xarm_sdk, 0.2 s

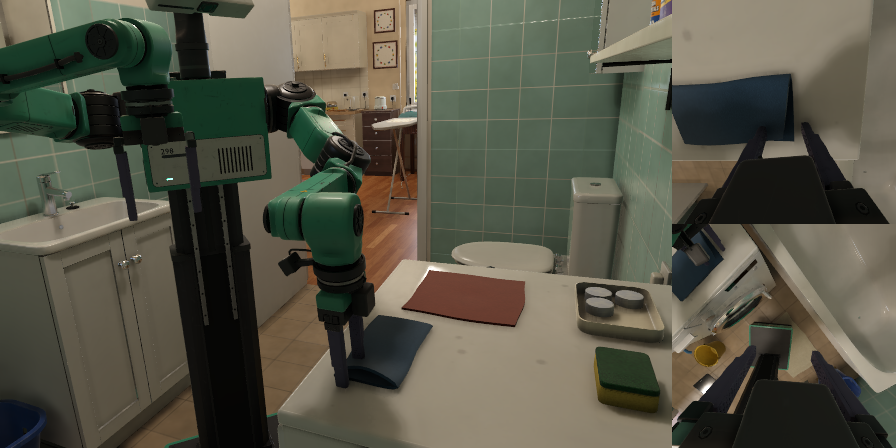R 373 -102 1092, 0 0 -100, 0 -100 0, 80. L 553 113 867, -9 9 -99, 68 -72 -13, 50. Camera 1126 -115 1256, -90 34 -27, 37 93 -5
right.set_servo_cartesian([373.5, -102.3, 1091.6, -179.9, 0.1, 0.0])
right.set_gripper_position(850)
left.set_servo_cartesian([553.4, 113.1, 866.8, -172.5, 0.2, 43.6])
left.set_gripper_position(527)

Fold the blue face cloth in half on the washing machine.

right.set_servo_cartesian([373.6, -102.3, 1091.5, -179.9, 0.0, 0.0])
left.set_servo_cartesian([549.5, 116.3, 864.8, -171.3, -0.1, 43.1])
left.set_gripper_position(455)
